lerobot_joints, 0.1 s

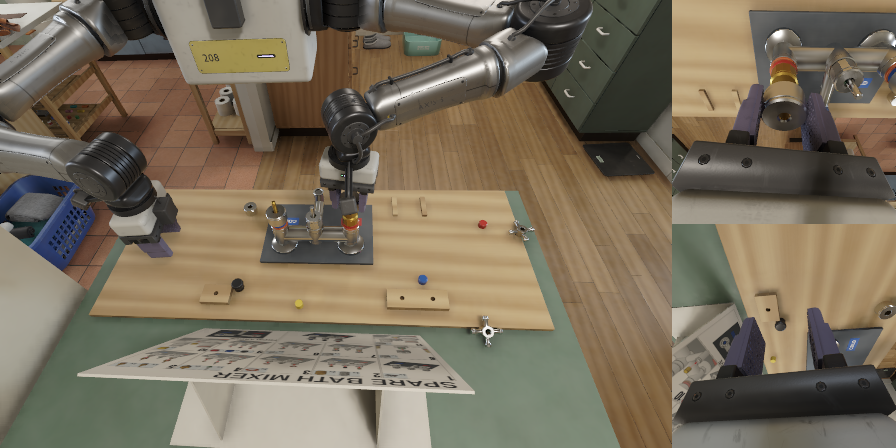R joints 78 32 -86 109 -100 92 -18, 474 -97 1010, 0 0 -100, -100 -8 0, 46. L joints 93 59 -105 131 83 -80 63, 384 240 1016, 0 0 -100, -18 -98 0, 41. Torso joints 387. Base. Camera 816 253 1485, -62 -6 -78, -4 100 -5
{"right_j1.pos": 78.4, "right_j2.pos": 32.0, "right_j3.pos": -85.6, "right_j4.pos": 108.9, "right_j5.pos": -100.0, "right_j6.pos": 91.5, "right_j7.pos": -18.1, "right_grip.pos": 48, "left_j1.pos": 93.4, "left_j2.pos": 58.5, "left_j3.pos": -104.9, "left_j4.pos": 131.3, "left_j5.pos": 83.5, "left_j6.pos": -79.7, "left_j7.pos": 62.7, "left_grip.pos": 43, "t1.pos": 386.7, "forward.pos": 0.0, "left.pos": 0.0, "turn_left.pos": 0.0}

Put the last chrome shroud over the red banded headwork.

{"right_j1.pos": 78.4, "right_j2.pos": 32.0, "right_j3.pos": -85.5, "right_j4.pos": 108.9, "right_j5.pos": -100.0, "right_j6.pos": 91.5, "right_j7.pos": -18.1, "right_grip.pos": 48, "left_j1.pos": 92.8, "left_j2.pos": 58.3, "left_j3.pos": -105.2, "left_j4.pos": 131.1, "left_j5.pos": 82.7, "left_j6.pos": -79.2, "left_j7.pos": 62.8, "left_grip.pos": 38, "t1.pos": 386.7, "forward.pos": -0.1, "left.pos": 0.0, "turn_left.pos": 0.0}
